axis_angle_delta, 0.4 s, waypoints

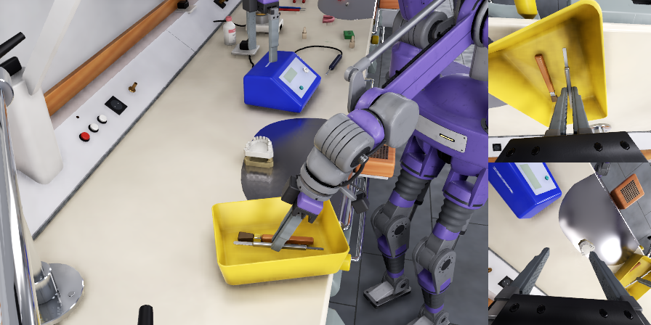R 537 -140 241, 0 0 -100, 0 100 0, 80. L 742 241 49, 33 -26 -91, 61 79 0, 8. Camera 1113 800 682, -40 -72 -56, -86 50 -3

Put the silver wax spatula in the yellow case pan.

right position: 0.0 0.0 0.0
left position: 0.0 0.0 -2.9; rotation: 0.46 0.87 0.21 0.1; gripper: 0.0
